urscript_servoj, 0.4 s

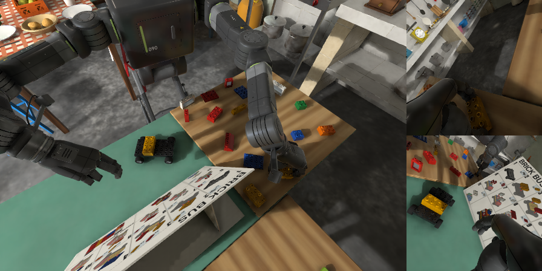R joints 90 68 -68 92 108 -74 -34, 510 -330 111, 0 0 -100, 54 84 0, 83, tips 15 -2 124, 24 96 126, 6 96 125, -10 40 66, -21 39 60. L joints 96 2 -91 32 53 -90 92, 712 156 28, 0 0 -100, -49 -87 0, 51, tips 16 -15 124, 23 -81 125, 6 -81 125, -10 -40 63, -21 -39 57. Torso joints 205. Base. Camera 814 -164 592, -49 23 -84, 43 90 -1
servoj([1.5708, 1.1890, -1.1810, 1.6066, 1.8871, -1.2937, -0.5993]) # right
rq_move(34) # right
set_thumb([0.015, -0.002, 0.124]) # right
set_index([0.024, 0.096, 0.126]) # right
set_middle([0.006, 0.096, 0.125]) # right
set_ring([-0.010, 0.040, 0.066]) # right
set_little([-0.021, 0.039, 0.060]) # right
servoj([1.6833, 0.0281, -1.5879, 0.5663, 0.9328, -1.5642, 1.6090]) # left
rq_move(118) # left
set_thumb([0.016, -0.015, 0.124]) # left
set_index([0.023, -0.081, 0.125]) # left
set_middle([0.006, -0.081, 0.125]) # left
set_ring([-0.010, -0.040, 0.063]) # left
set_little([-0.021, -0.039, 0.057]) # left
set_torso([0.205])
set_base([0.000, 0.000, 0.0000])

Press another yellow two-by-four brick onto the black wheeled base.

servoj([1.5711, 1.1900, -1.1806, 1.6083, 1.8873, -1.2936, -0.5985]) # right
rq_move(32) # right
set_middle([0.006, 0.095, 0.125]) # right
set_little([-0.021, 0.039, 0.059]) # right
servoj([1.7343, 0.0554, -1.5620, 0.6362, 0.9394, -1.6191, 1.5821]) # left
rq_move(156) # left
set_thumb([0.018, -0.050, 0.115]) # left
set_index([0.022, -0.062, 0.122]) # left
set_middle([0.006, -0.063, 0.121]) # left
set_ring([-0.010, -0.040, 0.059]) # left
set_little([-0.020, -0.040, 0.054]) # left
set_base([0.000, 0.000, -0.0002])
